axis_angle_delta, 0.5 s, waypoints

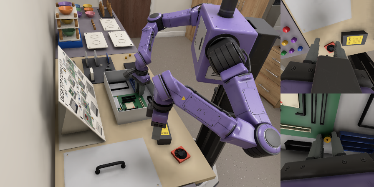R 379 20 29, 0 0 -100, 70 -71 0, 24. L 280 420 170, 0 0 -100, -7 -100 0, 40. Base. Camera 328 928 740, 4 -78 -62, -99 -11 8

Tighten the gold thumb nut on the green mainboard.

right position: -0.1 0.0 0.0; rotation: 0.02 -0.04 1.00 0.4; gripper: 0.0
left position: 0.0 0.0 0.0; rotation: -0.72 0.10 -0.69 0.1
base: 0.0 0.0 0.0
